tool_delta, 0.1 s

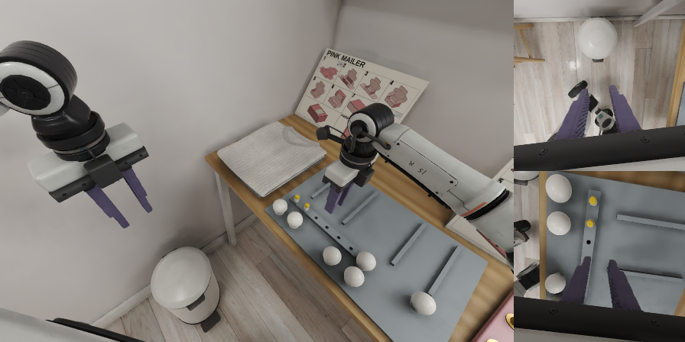R 210 494 345, 0 100 -1, 78 0 63, 30. L -236 361 233, 0 100 0, 69 0 72, 36. Base. Camera 585, 0 73 69, 100 0 0

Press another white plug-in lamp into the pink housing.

R540482502500501500500 L500500500500500500500 B500500500
